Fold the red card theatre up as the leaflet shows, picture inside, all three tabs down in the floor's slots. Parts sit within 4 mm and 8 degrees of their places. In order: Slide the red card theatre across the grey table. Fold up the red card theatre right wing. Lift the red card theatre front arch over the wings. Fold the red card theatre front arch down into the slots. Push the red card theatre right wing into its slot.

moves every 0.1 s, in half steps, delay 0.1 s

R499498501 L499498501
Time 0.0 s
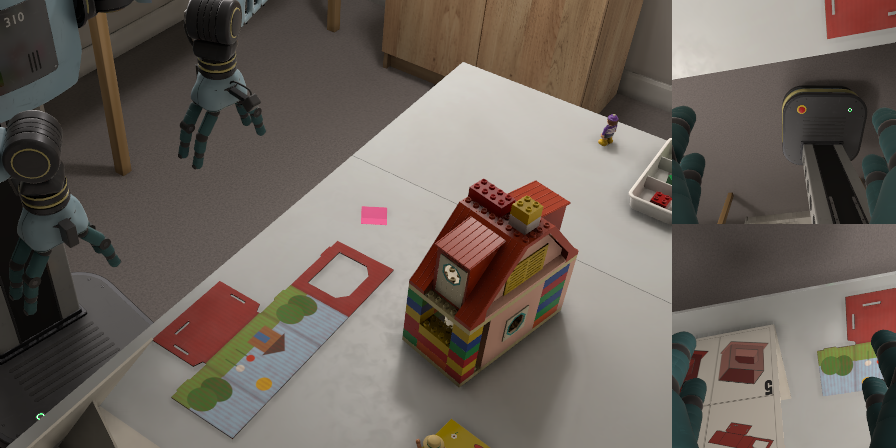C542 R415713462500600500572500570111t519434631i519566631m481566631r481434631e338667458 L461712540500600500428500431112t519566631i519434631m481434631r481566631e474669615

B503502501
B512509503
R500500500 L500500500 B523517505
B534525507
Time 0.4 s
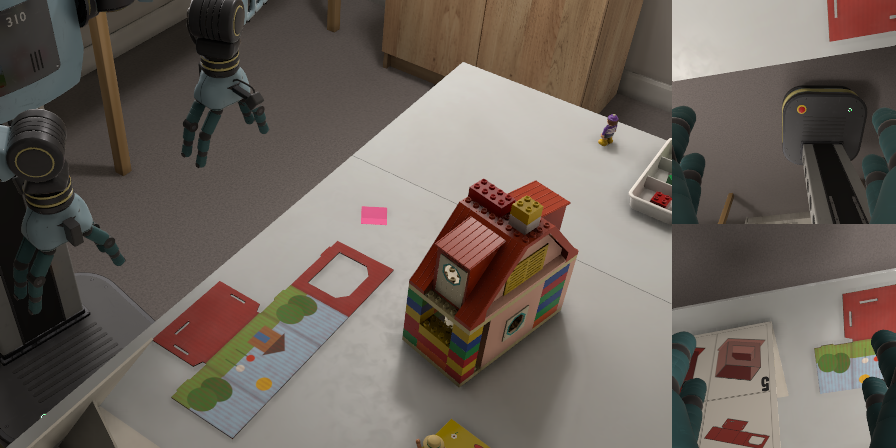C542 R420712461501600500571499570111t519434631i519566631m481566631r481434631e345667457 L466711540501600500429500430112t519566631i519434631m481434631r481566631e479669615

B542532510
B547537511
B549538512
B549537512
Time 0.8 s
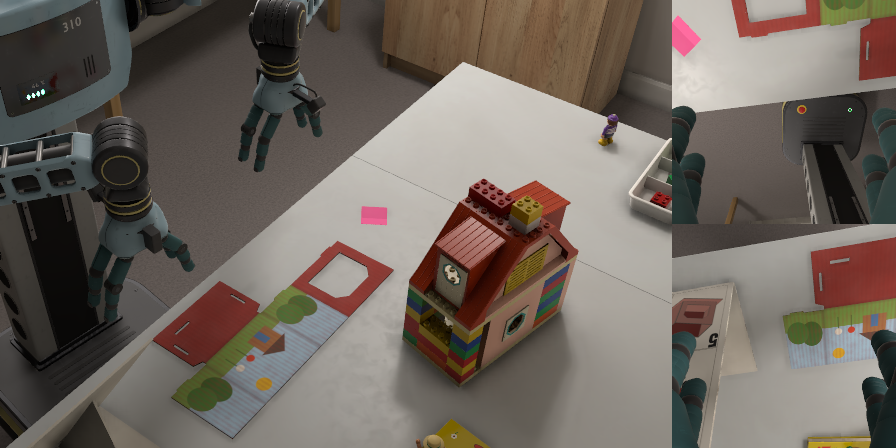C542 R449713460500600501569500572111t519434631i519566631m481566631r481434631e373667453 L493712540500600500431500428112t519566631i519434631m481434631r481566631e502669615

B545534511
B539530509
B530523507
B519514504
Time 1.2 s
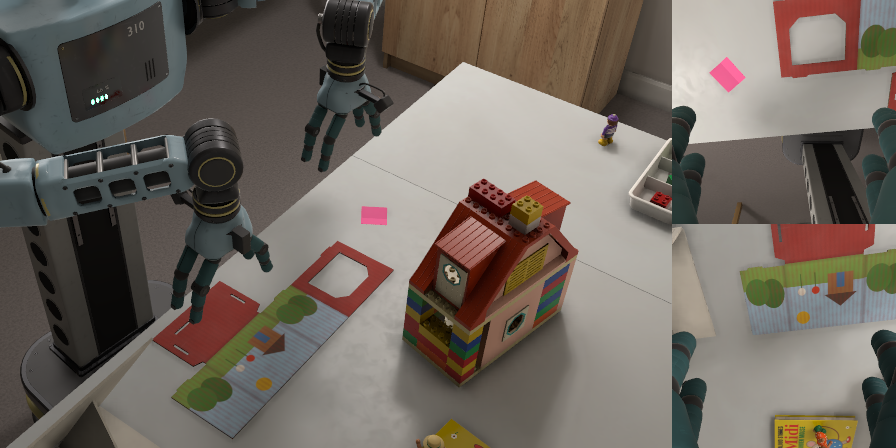C542 R473713460500600500567500574111t519434631i519566631m481566631r481434631e396667451 L515713541499600500433500426112t519566631i519434631m481434631r481566631e521669617

hold
hold
hold
hold
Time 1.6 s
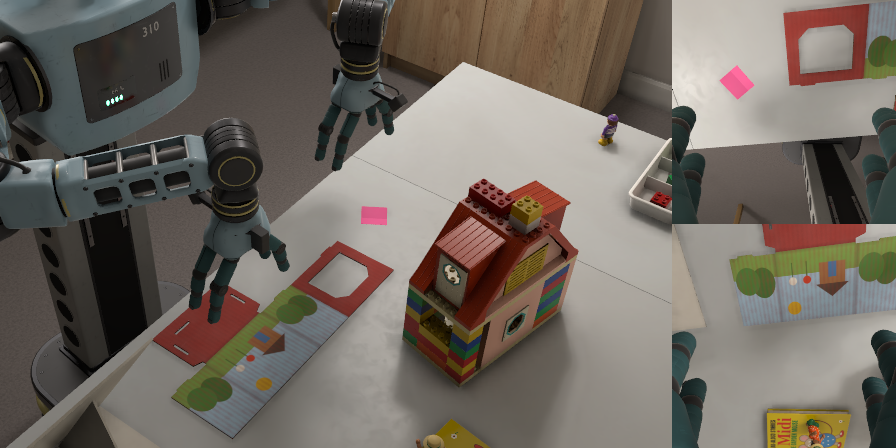C542 R474712460501600500567499574111t519434631i519566631m481566631r481434631e399667450 L515712541500600500433500426112t519566631i519434631m481434631r481566631e523669616

hold
hold
hold
hold
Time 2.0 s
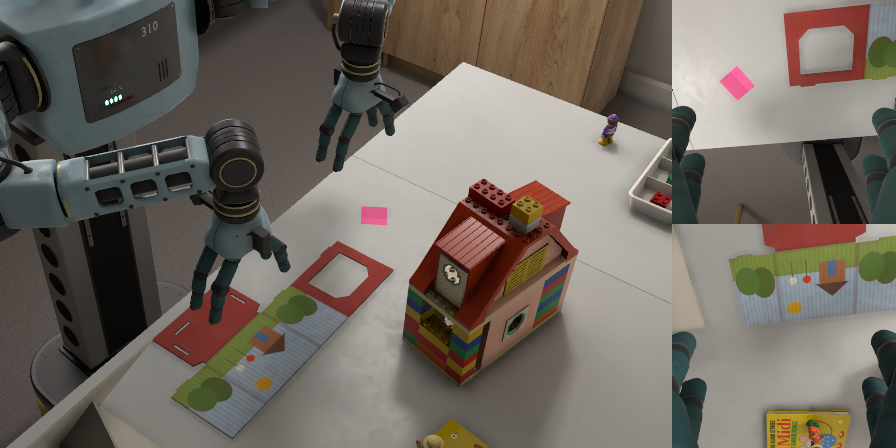C542 R475713460500600500567500574111t519434631i519566631m481566631r481434631e399667450 L516712541500600500433500426112t519566631i519434631m481434631r481566631e523669616

hold
hold
R497500500500498500500t500501500i500499500m500499500r500501500 L497502497500498500500
R489502502500486500500t500512500i500488500m500488500r500512500 L484508482500484500500
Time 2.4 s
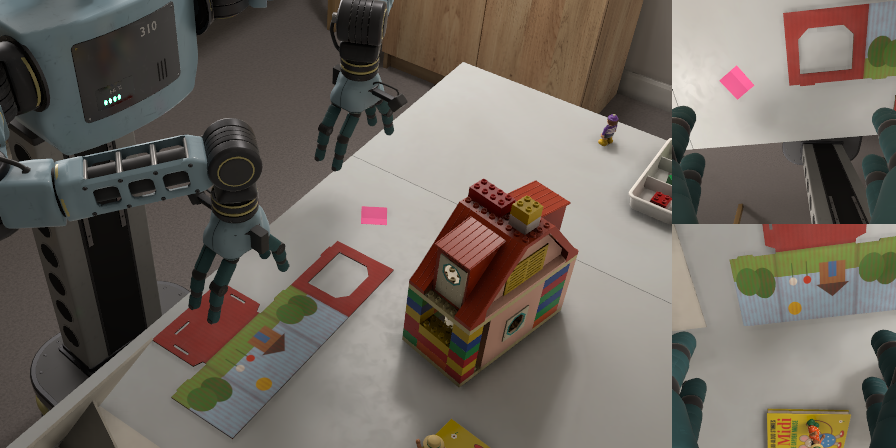C542 R475713460500600500567500574111t519434631i519566631m481566631r481434631e399667450 L516712541500600500433500426112t519566631i519434631m481434631r481566631e523669616

R479504503500470500500 L469518464500468500500
R466510503500450500500t500511500i500489500m500489500r500511500 L451530440500448500500
R456514504500436500500t500510499i500490499m500490499r500510499 L438542419500432500500
R451518505500426500500t500503501i500496501m500496501r500504501 L432552409500422500500
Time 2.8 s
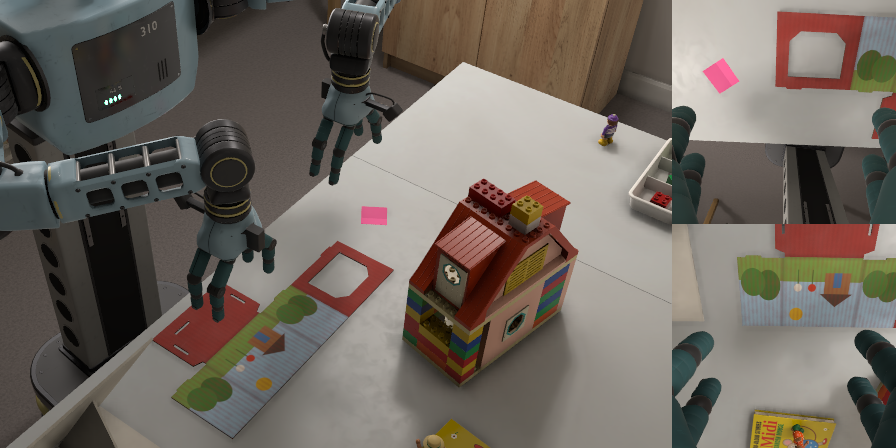C542 R470714460500600500549500587088t519448631i519553631m481553631r481448631e395668449 L510716533500600500453500412112t519566631i519434631m481434631r481566631e525670607

R451520505500424500500t500512501i500483501m500483501r500517501 L430558404499418498500
R451524505500422500500t500503500i500496500m500496500r500504500 L432564406499416498500
R453526504501422502500t500512499i500483499m500483499r500517499 L433568407499416498500
R456530504501422502500t500498499i500503499m500503499r500497499 L437572409497416500500e478526395
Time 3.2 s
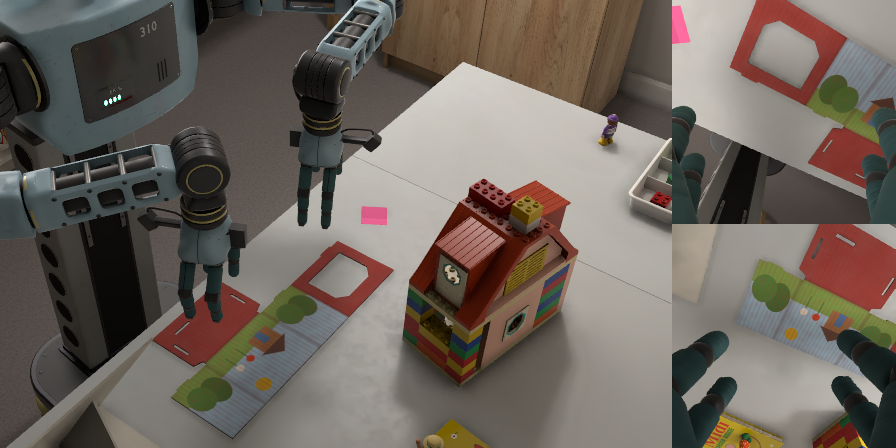C542 R463718461501600500507500600069t519457632i519542632m481542632r481458632e387671447 L499726517500600501497501400112t519566631i519434631m481434631r481566631e524672589

R459532504498422501500t500496499i500505499m500505499r500495499 L441576411497418500500e473524399
R460534503498422501500 L448582413497418500500e466532405
R463536503500422500500t500497500 L452588414497416500500
R467540502501424502500 L456594419497416500500
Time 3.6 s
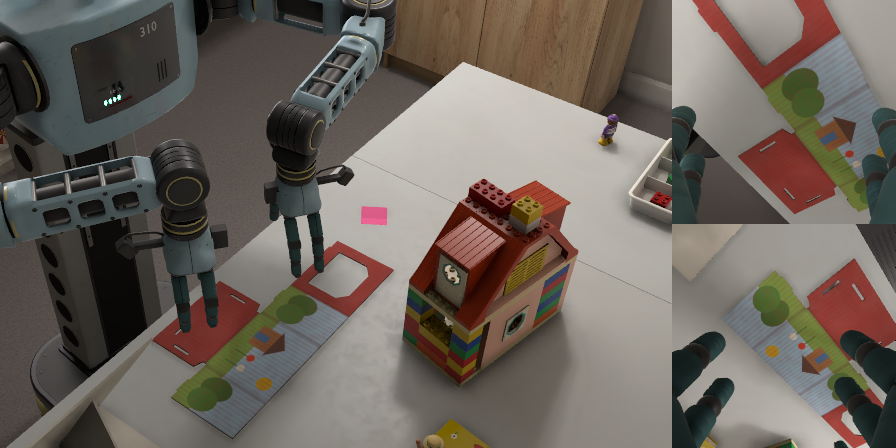C542 R456723461500600500464500593077t519453631i519546631m481546631r481454631e381673446 L491739503499600501542501409112t519566631i519434631m481434631r481566631e518677573

R470542502501424502500 L462596422496418498500
R476538500500432500500 L471590435497426497500
R482532500500444500500 L480576449497440497500
R489520502500464500500 L487550469497460500500
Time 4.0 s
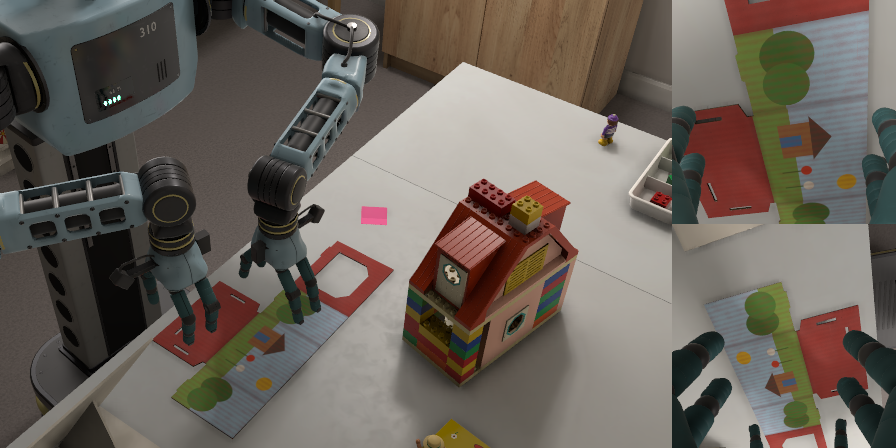C542 R452730461500600500431500573077t519453631i519547631m481547631r481453631e377676446 L485754491500600501575501434112t519566631i519434631m481434631r481566631e511685562

hold
L500508497497492500500
R500500503 L501502502
hold
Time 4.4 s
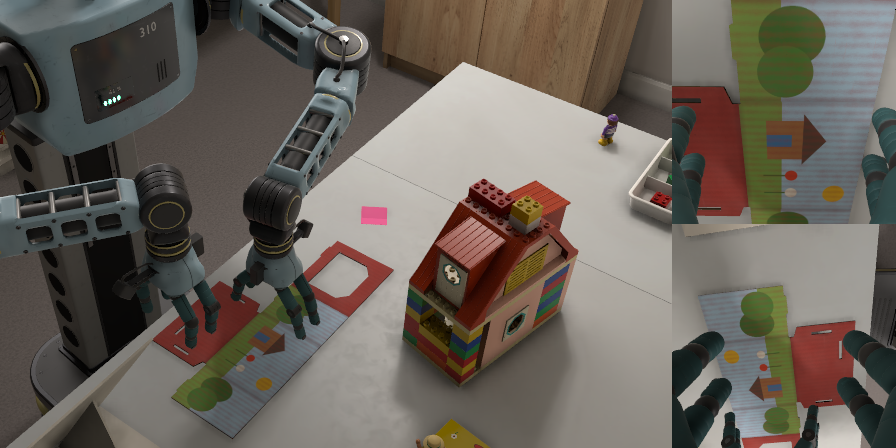C542 R452731461500600500426500567077t519453631i519547631m481547631r481453631e376677446 L484757489500600500581500441112t519566631i519434631m481434631r481566631e509687560

hold
L498516501
L500534500
L500548500
L500552500
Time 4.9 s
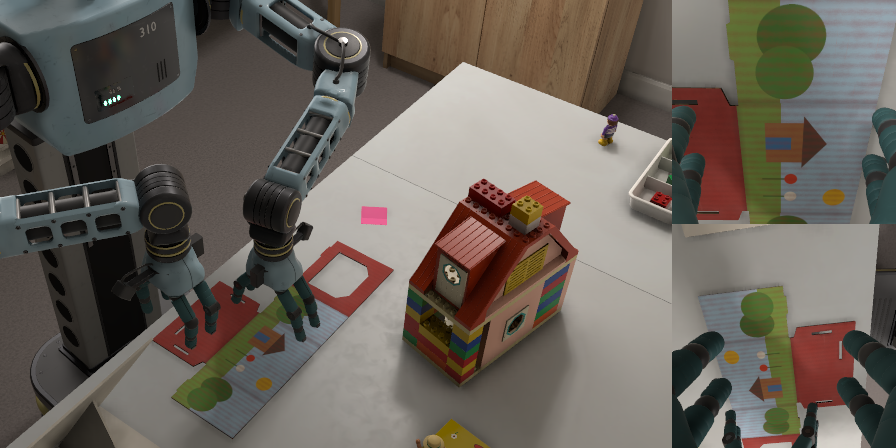C542 R452731461500600500426500567077t519453631i519547631m481547631r481453631e376677446 L484761489500600500581500441112t519566631i519434631m481434631r481566631e508689560

L500544503
L500534503
L500520503
hold
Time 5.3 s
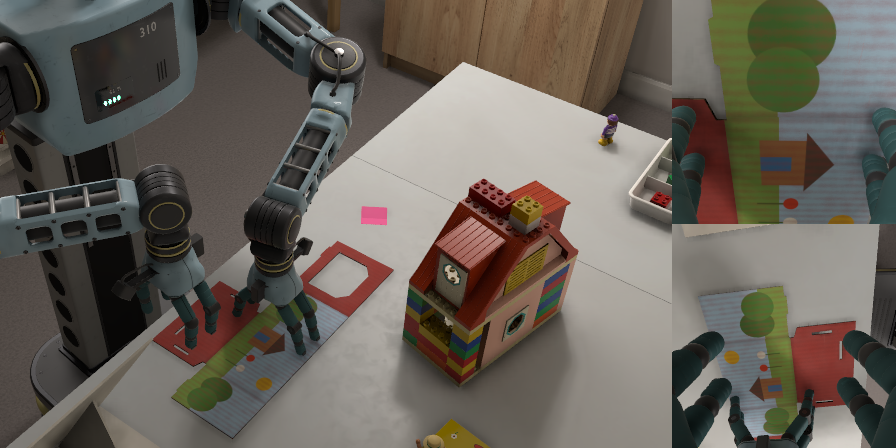C542 R452731461500600500426500567077t519453631i519547631m481547631r481453631e376677446 L484767489500600500581500441112t519566631i519434631m481434631r481566631e507692559

hold
hold
R505514506 L508506506
R511530509 L515506511500502500500
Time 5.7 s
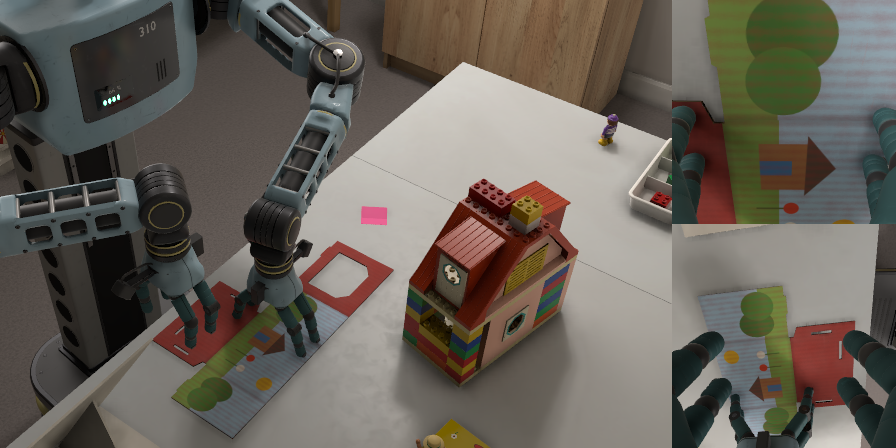C542 R452731461500600500426500567077t519453631i519547631m481547631r481453631e377677446 L484768489500600500581500441112t519566631i519434631m481434631r481566631e507692559

R515552514e523514502 L532508522500504500500
R519566516498498501500e528516502 L550506533500506500500
R519574516 L565506542500508500500
R519578516 L573506548500510500500
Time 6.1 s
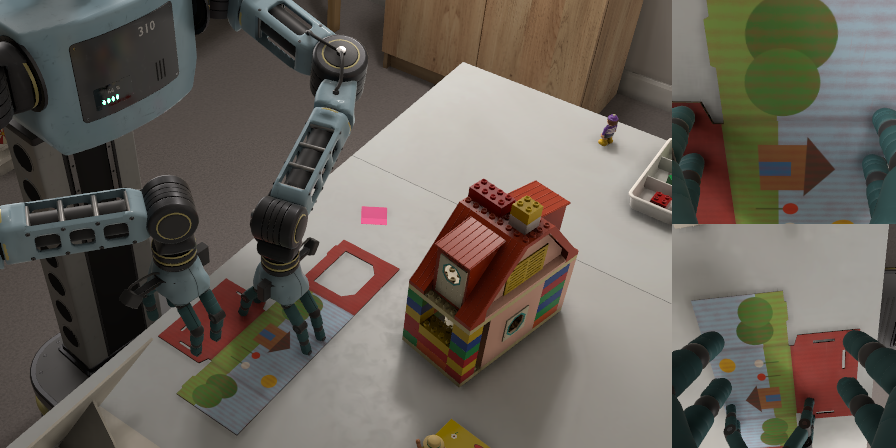C542 R454740462499600500426499567077t519453631i519547631m481547631r481453631e381679447 L489768492500600499579500439112t518566631i519433631m481433631r481566631e511691564

R515580514499500498500 L576506548502510499500
R513580512 L573506548502510499500i500502501m500502501
R509572511 L564506543502508499500
R508558509 L551506535
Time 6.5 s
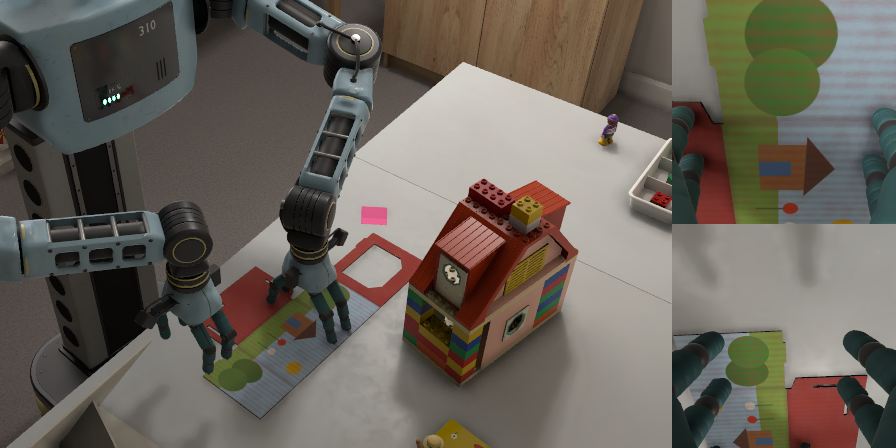C542 R456753464499600500426500567077t519453631i519547631m481547631r481453631e384685447 L500768498500600499576500435112t518566631i519433631m481433631r481566631e516690571

R504536505 L534506524500504500500r500499500
R503520503
hold
hold
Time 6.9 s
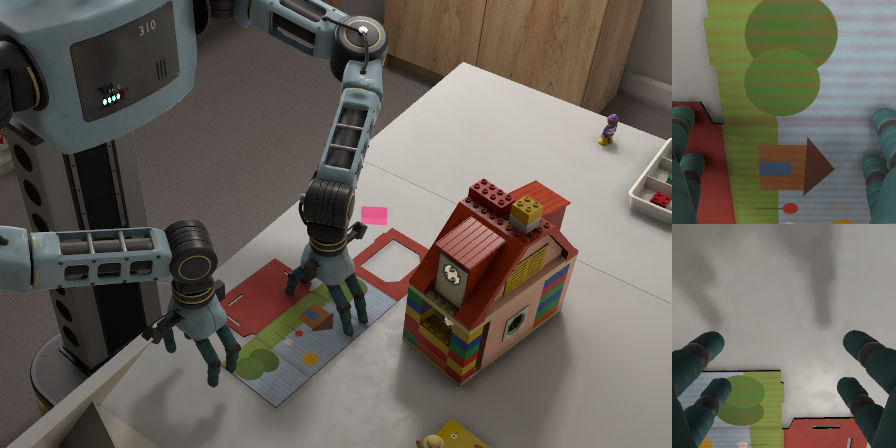C542 R457759465500600500426500567077t519453631i519547631m481547631r481453631e385687448 L505768501500600499574500433112t518566631i519433631m481433631r481566631e517690574

Li500503501r500500501
Lt501499500m500503501
hold
hold
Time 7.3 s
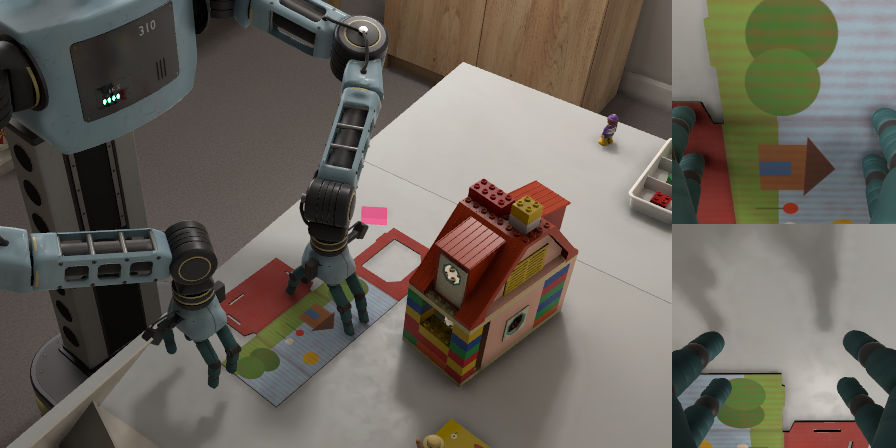C542 R457759465500600500426500567077t519453631i519547631m481547631r481453631e385687448 L505768501500600499574500433112t519566631i519434631m481434631r481566631e517690574

R501498504
Lr500499500
hold
Lt500500501
hold
Lr500499500
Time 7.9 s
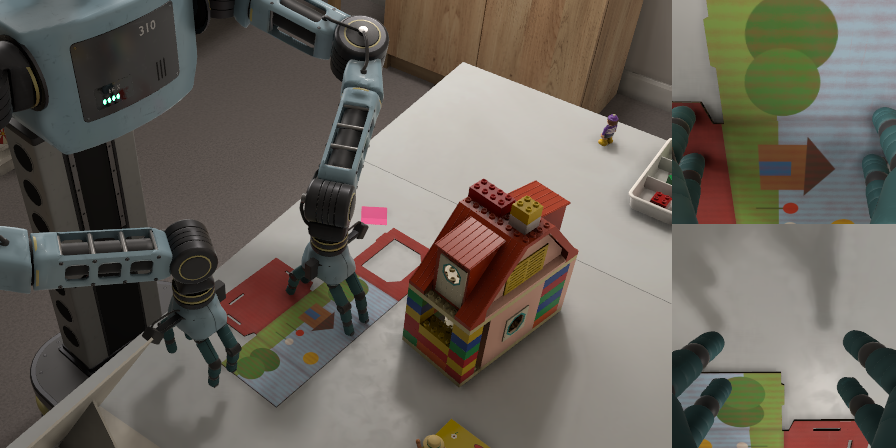C542 R457759465500600500426500567077t519453631i519547631m481547631r481453631e385687448 L505768501500600499574500433112t519566631i519434631m481434631r481566631e517690574

Li500503501
R501506502 L503508503t500499500
R501522502 L500508503
R503536503 L498510501
R501546502
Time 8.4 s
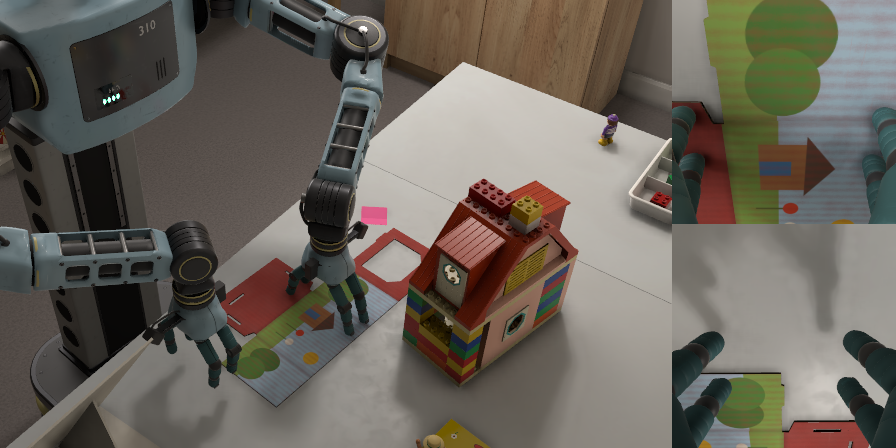C542 R457761465500600500426500567077t519453631i519547631m481547631r481453631e386688448 L505768501500600499574500433112t519566631i519434631m481434631r481566631e517690574

R501544502
R500538503
R498526501 Li500503502
R498514501
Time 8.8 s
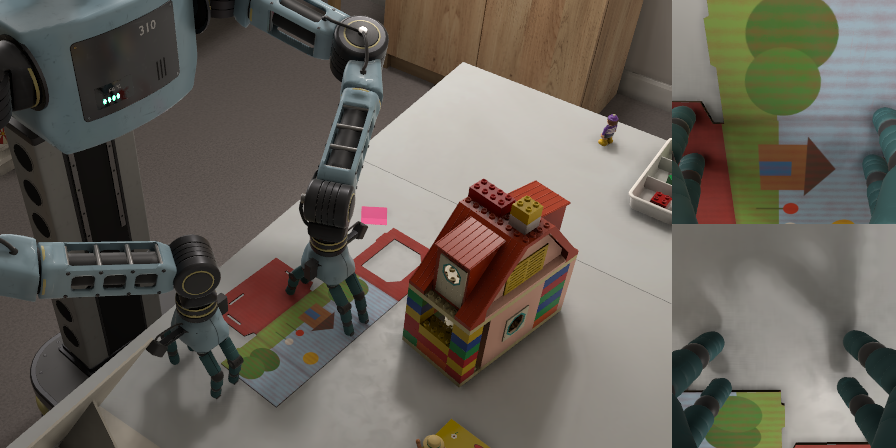C542 R458768465500600500426500567077t519453631i519547631m481547631r481453631e387690449 L505768501500600500574500433112t519566631i519434631m481434631r481566631e517690574

hold
hold
R505504506 L498512501i500504501m500503501
R512502514 L498514501t499498500
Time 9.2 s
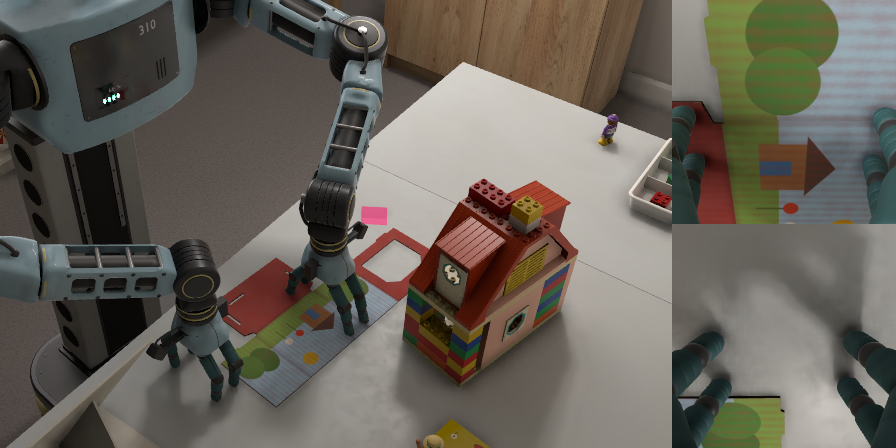C542 R458768465500600500426500567077t519453631i519547631m481547631r481453631e387691449 L505768501500600500574500433112t519566631i519434631m481434631r481566631e517690574

R516502518 Lr500498501
R514502517
R510502512 Lt500498501
R508500512
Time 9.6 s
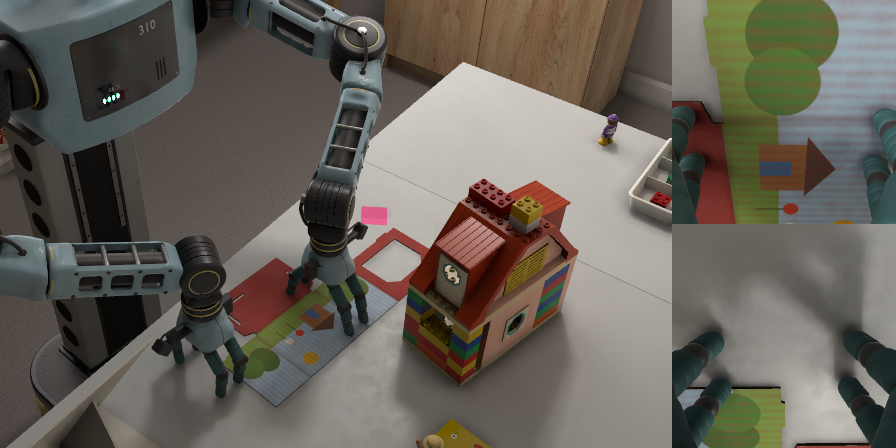C542 R459768467500600499426500567078t519453631i519547631m481548631r481453631e389691449 L505768501500600500574500433112t518566630i519433631m481434631r481566631e517690574

R506494510503498497500 Lm500504502
R505486509508498493500 L500514503500500500500
R507478508515496487500 Lt499498501
R508470509523496480500 Li500505502
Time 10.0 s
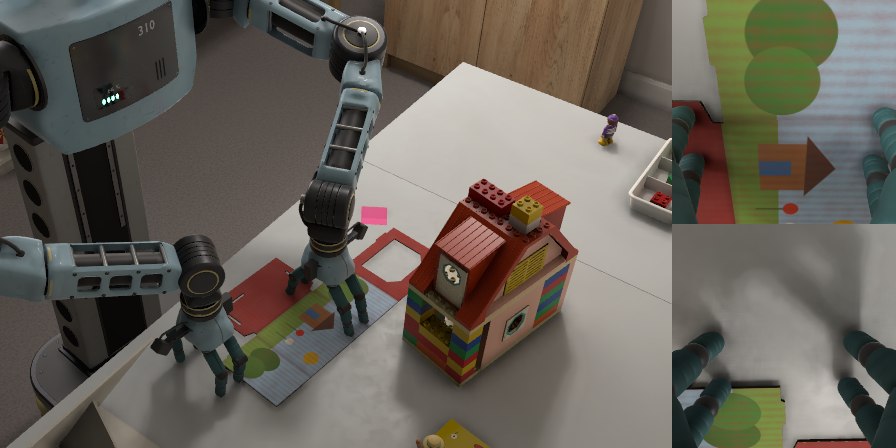C542 R459767467502600502427500568078t519453631i519547631m481547631r481453631e387691449 L505768501500600500574500433112t519566631i519433631m481433631r481566631e517690574

R510466515529496475500
R514462519532496470500
R519460526535496467500
R525462532535500467500r500502501
